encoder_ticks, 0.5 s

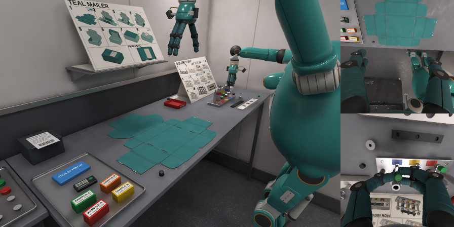R joints 65 68 -48 92 -96 97 122, 483 -336 104, 0 -2 -100, -9 100 -2, 4, tips 0 -12 129, 12 9 131, -12 9 131. L joints -13 145 28 79 -39 95 -78, 396 378 398, 1 1 -100, 0 -100 -1, 126, tips 0 75 145, 12 -74 147, -12 -74 147. Torso joints 487. Base. Camera -34 1007 461, 57 -72 -38, -78 -62 0
2784,2817,1499,3100,952,3149,3431,4,0,-12,129,12,9,131,-12,9,131,1894,3700,2362,2951,1605,3127,1159,126,0,75,145,12,-74,147,-12,-74,147,487,0,0,2048

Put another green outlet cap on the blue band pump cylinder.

2758,2818,1508,3085,965,3119,3407,0,0,-8,126,12,4,128,-12,4,128,1894,3700,2362,2951,1605,3127,1159,126,0,75,145,12,-74,147,-12,-74,147,487,0,0,2048
